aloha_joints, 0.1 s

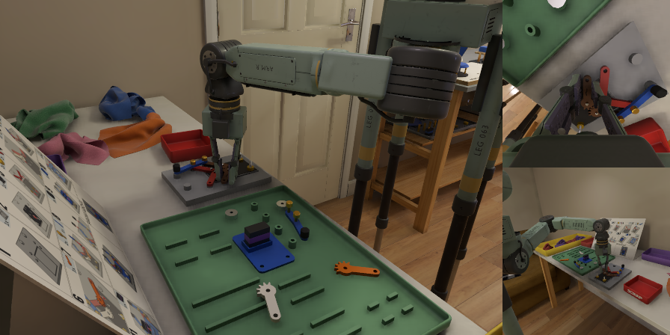R joints -22 104 87 116 76 86 55, 573 -263 39, 0 0 -100, 51 -86 0, 18. Torso joints 590. Camera 1118 265 436, -68 -57 -45, -64 76 1
[-0.386, 1.823, 1.520, 2.023, 1.324, 1.504, 0.967, 0.15, 0.590]

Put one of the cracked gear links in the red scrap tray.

[-0.386, 1.822, 1.521, 2.020, 1.324, 1.504, 0.969, 0.07, 0.590]
